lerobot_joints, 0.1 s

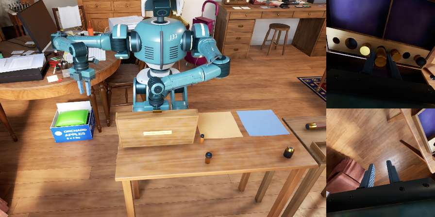R joints 90 95 -78 133 -86 96 -118, 304 -380 951, 8 -4 -100, 42 91 0, 30. L joints 89 7 -98 84 -90 82 -101, 444 -39 849, 0 0 -100, -2 100 0, 28. Torso joints 331. Base. Camera 1253 -58 1529, -81 5 -59, 6 100 0
{"right_j1.pos": 89.6, "right_j2.pos": 95.1, "right_j3.pos": -77.9, "right_j4.pos": 132.5, "right_j5.pos": -86.3, "right_j6.pos": 96.3, "right_j7.pos": -117.8, "right_grip.pos": 27, "left_j1.pos": 88.8, "left_j2.pos": 6.9, "left_j3.pos": -97.5, "left_j4.pos": 84.3, "left_j5.pos": -90.4, "left_j6.pos": 82.4, "left_j7.pos": -101.0, "left_grip.pos": 26, "t1.pos": 331.4, "forward.pos": 0.0, "left.pos": 0.0, "turn_left.pos": 0.0}

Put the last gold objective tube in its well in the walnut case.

{"right_j1.pos": 89.6, "right_j2.pos": 95.1, "right_j3.pos": -77.9, "right_j4.pos": 132.5, "right_j5.pos": -86.3, "right_j6.pos": 96.3, "right_j7.pos": -117.8, "right_grip.pos": 27, "left_j1.pos": 88.3, "left_j2.pos": 7.0, "left_j3.pos": -97.9, "left_j4.pos": 84.3, "left_j5.pos": -90.9, "left_j6.pos": 81.9, "left_j7.pos": -101.1, "left_grip.pos": 18, "t1.pos": 331.5, "forward.pos": -0.1, "left.pos": -0.1, "turn_left.pos": 0.0}
